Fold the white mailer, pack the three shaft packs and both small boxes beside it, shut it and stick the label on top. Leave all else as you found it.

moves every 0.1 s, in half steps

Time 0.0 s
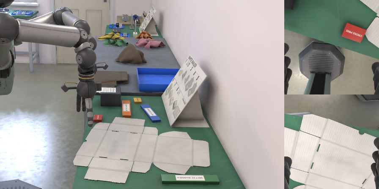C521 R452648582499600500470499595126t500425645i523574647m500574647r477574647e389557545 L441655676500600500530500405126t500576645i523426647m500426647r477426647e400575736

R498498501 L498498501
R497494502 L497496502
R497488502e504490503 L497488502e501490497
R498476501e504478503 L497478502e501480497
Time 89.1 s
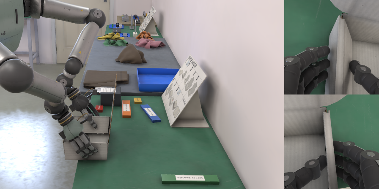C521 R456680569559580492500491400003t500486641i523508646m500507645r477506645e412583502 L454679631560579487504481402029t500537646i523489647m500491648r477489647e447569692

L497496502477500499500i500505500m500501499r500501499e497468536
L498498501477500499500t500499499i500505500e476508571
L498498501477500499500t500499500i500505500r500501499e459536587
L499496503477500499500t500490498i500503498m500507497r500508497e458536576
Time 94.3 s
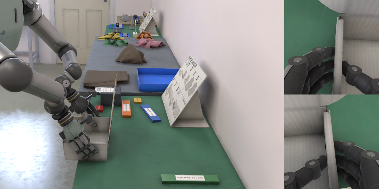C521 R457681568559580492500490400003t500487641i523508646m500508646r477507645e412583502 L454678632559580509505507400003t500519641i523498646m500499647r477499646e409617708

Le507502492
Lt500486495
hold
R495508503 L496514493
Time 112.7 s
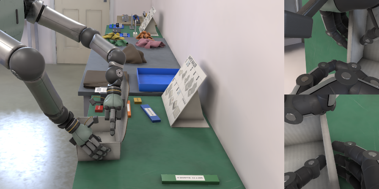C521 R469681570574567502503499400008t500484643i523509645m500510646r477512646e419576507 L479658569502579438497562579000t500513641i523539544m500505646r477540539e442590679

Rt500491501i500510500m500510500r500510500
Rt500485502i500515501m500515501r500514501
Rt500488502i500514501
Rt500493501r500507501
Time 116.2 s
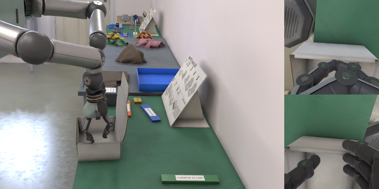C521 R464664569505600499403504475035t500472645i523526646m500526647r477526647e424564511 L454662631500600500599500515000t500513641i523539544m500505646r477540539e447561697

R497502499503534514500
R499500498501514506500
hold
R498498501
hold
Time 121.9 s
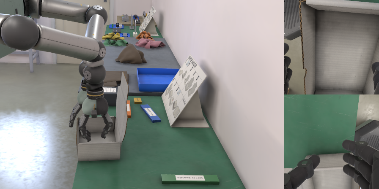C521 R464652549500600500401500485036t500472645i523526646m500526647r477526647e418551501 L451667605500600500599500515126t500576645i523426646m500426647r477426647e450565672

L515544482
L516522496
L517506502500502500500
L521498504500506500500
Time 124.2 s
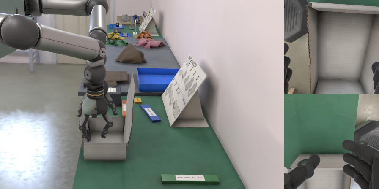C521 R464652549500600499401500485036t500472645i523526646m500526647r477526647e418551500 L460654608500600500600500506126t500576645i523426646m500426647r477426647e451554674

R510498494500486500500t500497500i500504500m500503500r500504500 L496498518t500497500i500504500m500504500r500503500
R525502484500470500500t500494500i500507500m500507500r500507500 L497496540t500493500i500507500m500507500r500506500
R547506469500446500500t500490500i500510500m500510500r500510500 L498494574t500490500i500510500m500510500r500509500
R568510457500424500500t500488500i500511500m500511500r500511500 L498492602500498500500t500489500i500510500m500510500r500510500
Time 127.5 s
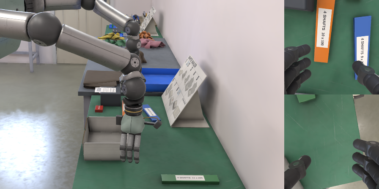C521 R500657528501600499486500401066t500457645i523542646m500541647r477541647e431552518 L495656693500600499599500511066t500543645i523459646m500459647r477459647e435551721

B529484521
L504502495 B537481526
B543478530
B545477531
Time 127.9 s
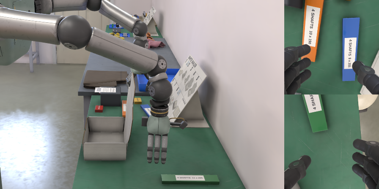C521 R523658530500600500494500400066t500457645i523542646m500541647r477541647e453553517 L505657694500600500598500519066t500543645i523459646m500459647r477459647e442551718

B545478531
B542479530
B537481527
B529485521
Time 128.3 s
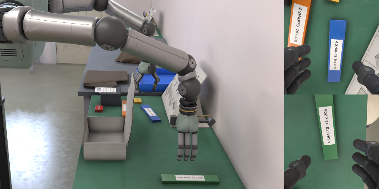C521 R546658536500600500503500400066t500457645i523542646m500541647r477541647e478552515 L513657697500600500596500527066t500543645i523459646m500459647r477459647e448551716

B520490514
B511495507
hold
hold
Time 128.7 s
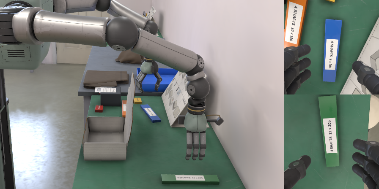C521 R551658537500600500505500400066t500457645i523542646m500541647r477541647e486552515 L515657698500600500596500529066t500543645i523459646m500459647r477459647e451551716

hold
hold
hold
hold
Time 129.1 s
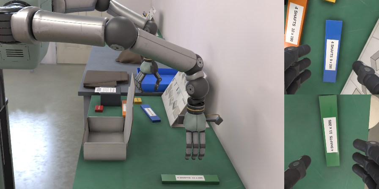C521 R551658537500600500504500400066t500457645i523542646m500541647r477541647e486552516 L515657698500600500596500529066t500543645i523459646m500459647r477459647e451551716

hold
hold
hold
R495512498
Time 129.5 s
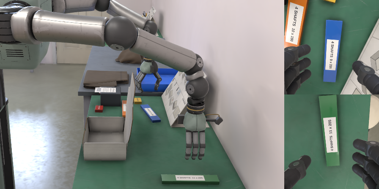C521 R551658537500600500504500400066t500457645i523542646m500541647r477541647e486552516 L515657698500600500596500529066t500543645i523459646m500459647r477459647e451551716

R493530499
R488554500
R488570500
R487578501
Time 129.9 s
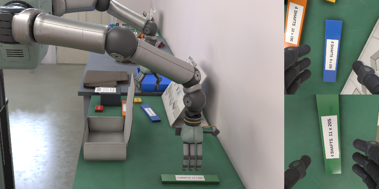C521 R549671538500600500504500400066t500457645i523542646m500541647r477541647e486559517 L515657698500600500596500529066t500543645i523459646m500459647r477459647e451551716

R489570501
R493560499
R496548500
R497532499
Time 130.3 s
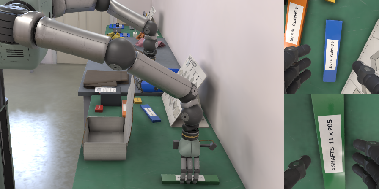C521 R548684538500600500504500400066t500457645i523542646m500541647r477541647e485569522 L515657698500600500596500529066t500543645i523459646m500459647r477459647e451551716

R496518497
R496508497
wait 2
R496498497
hold
Rt500504500i500496500m500497500r500497500
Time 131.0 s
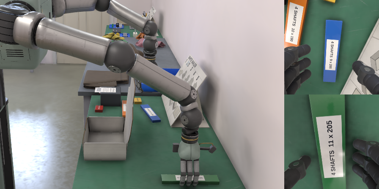C521 R548686538500600500504500400066t500457645i523542646m500541647r477541647e485572524 L515657698500600500596500529066t500543645i523459646m500459647r477459647e451551716

Rt500505500i500495500m500495500r500495500
hold
Rt500505500i500495500m500495500r500495500
Rt500505500i500495500m500495500r500495500
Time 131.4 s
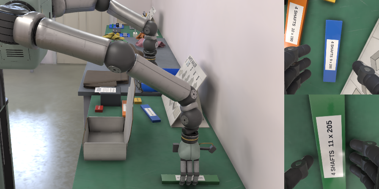C521 R548686538500600500504500400056t500462645i523536646m500536647r477536647e485572524 L515657698500600500596500529066t500543645i523459646m500459647r477459647e451551716

Rt500505500i500495500m500495500r500495500
Rt500505500i500495500m500495500r500495500
Rt500505500i500495500m500495500r500495500
Rt500505500i500495500m500495500r500495500
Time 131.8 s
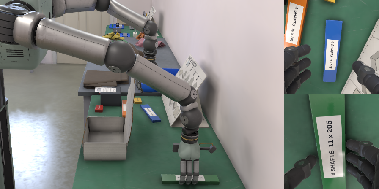C521 R548686538500600500504500400045t500467645i523531646m500531647r477531647e485572524 L515657698500600500596500529066t500543645i523459646m500459647r477459647e451551716

Rt500505500i500495500m500495500r500494500
Rt500505500i500495500m500495500r500494500
Rt500502500i500501500m500500499r500500499
Rt500510497i500496499m500495498r500495498
Rt500520493i500491497m500490497r500490497
Rt500527489i500485496m500485496r500484496
Rt500526490
Rm500485496
Rt500525491
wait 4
R496494500
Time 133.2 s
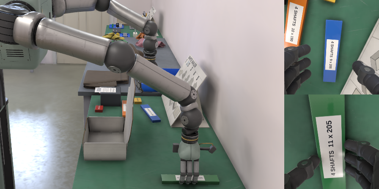C521 R548686538500600500505500400038t500472644i523528646m500528646r477528646e485572524 L515657698500600500596500529066t500543645i523459646m500459647r477459647e451551716

hold
hold
hold
R497482499
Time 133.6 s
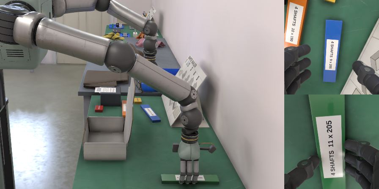C521 R548686538500600500504500400038t500472644i523528646m500528646r477528646e485572523 L515657698500600500596500529066t500543645i523459646m500459647r477459647e451551716

R497466499
R497442499
R495422498
R491416496t500517493i500491498m500490498r500488497
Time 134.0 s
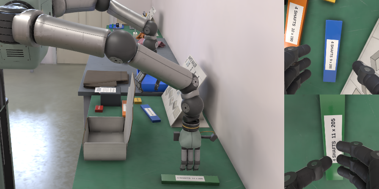C521 R548672538501600500504500400003t500494637i523515643m500515643r477514643e486562518 L515657698500600500596500529066t500543645i523459646m500459647r477459647e451551716

R486422496501502502500t500510497i500492499m500492499r500492499
R471434493501510502500t500487509i500505504m500506504r500506504
R451448491501518502500t500488509i500504504m500504504r500505504
R423466486501526502500t500490508i500502503m500502503r500502503
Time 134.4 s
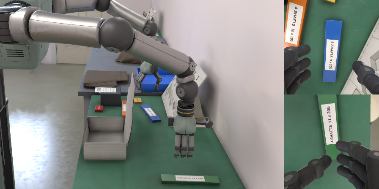C521 R541659537500600500495500400010t500489643i523516646m500516646r477515646e483551507 L515657698500600500596500529066t500543645i523459646m500459647r477459647e451551716

R402480484500532500500t500498503m500498501
R391490481500536500500t500502501i500496500m500496500r500496500
R388494480501538502500t500504500i500496500m500496500r500496500
R388494480501540502500t500504500i500496500m500496500r500496500
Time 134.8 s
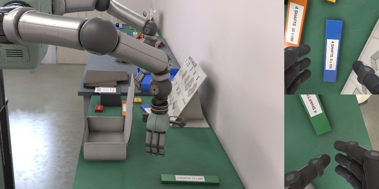C521 R517657533501600500467500405005t500489644i523512646m500512646r477511646e474549487 L515657698500600500596500529066t500543645i523459646m500459647r477459647e451551716

R386496481501540502500t500504500i500496500m500496500r500496500
R386496481501540502500t500504500i500496500m500496500r500496500
R386494481501540502500i500496500m500496500r500496500e452504447
R386494481500540500500i500496500m500496500r500496500e453500453
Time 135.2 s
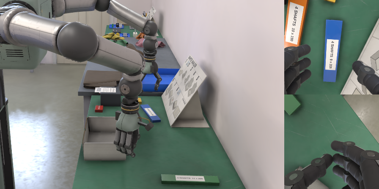C521 R493656529501600500440501420000t500493645i523508646m500509647r477507646e462550472 L515657698500600500596500529066t500543645i523459646m500459647r477459647e451551716

R390496484500538500500i500496500m500495500
R399496495501538502500t500509496i500496498m500495498r500496498
R410498511501536502500t500519490i500491496m500490495r500491496
R433498535501534502500t500525485i500488494m500486493r500488494
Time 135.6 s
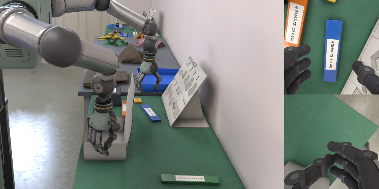C521 R472655529501600500421501439000t500497643i523501644m500509647r477501644e454552465 L515657698500600500596500529066t500543645i523459646m500459647r477459647e451551716

R454498558498530501500i500491495
R475500583498528501500i500495497e579504575
R490502604501526502500i500498499m500481492r500498499e591502596
R499502613501524502500t500517489e587506610
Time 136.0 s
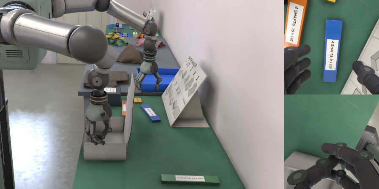C521 R468656548500600500410500457000t500502641i523494640m500512648r477493640e468553479 L515657698500600500596500529066t500543645i523459646m500459647r477459647e451551716

R500502615500524500500e577512617
R499504613502524499500e562510619
R500502615502524499500t500516489e554492625
R499502613502524499500t500515490i500500501m500481492e541492626
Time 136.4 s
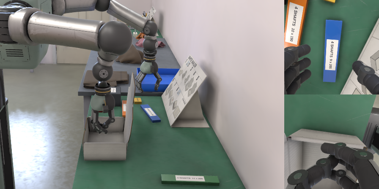C521 R468657573500600500404500473000t500502641i523494640m500512648r477493640e483554506 L515657698500600500596500529066t500543645i523459646m500459647r477459647e451551716

R501502612500524500500r500500501e529500621
R501500607500524500500
R499502597502522499500t500513492i500501501m500482493r500501501
R499500572502516499500t500511493i500502501m500483494r500501501
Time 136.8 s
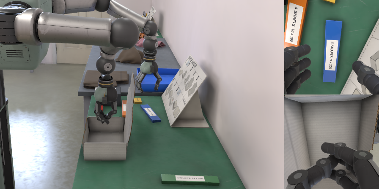C521 R469657596500600499400500490000t500502641i523494642m500512648r477494641e488555531 L515657698500600499596500529066t500543645i523459646m500459647r477459647e451551716

R498500542502508499500t500510494r500502501
R499500519502504499500t500509494i500502501m500484494r500502501
hold
hold
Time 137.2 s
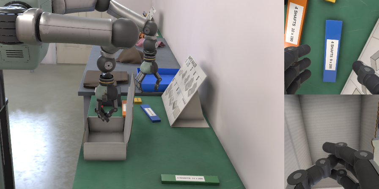C521 R469657600500600500400500493000t500501642i523496642m500512648r477495642e488556536 L515657698500600500596500529066t500543645i523459646m500459647r477459647e451551716

Rt500511493m500483494
Rt500512493r500499500
hold
Rt500510494m500484494r500501500
R501500497t500508496i500502501m500485495r500502501
hold
Rt500508495m500485494
